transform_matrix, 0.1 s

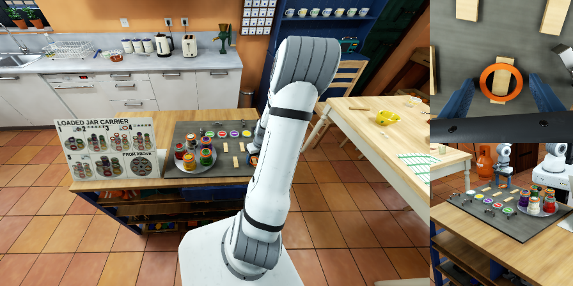R 403 -216 31, 0 0 -100, -2 -100 0, 72. Camera 0 127 686, 65 -20 -73, -29 -96 0
matrix: 1.000 -0.020 0.000 0.403 -0.020 -1.000 0.002 -0.216 0.000 -0.002 -1.000 0.031; gripper: 0.072

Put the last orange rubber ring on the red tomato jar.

matrix: 1.000 -0.020 -0.002 0.403 -0.020 -1.000 -0.006 -0.216 -0.002 0.006 -1.000 0.031; gripper: 0.053
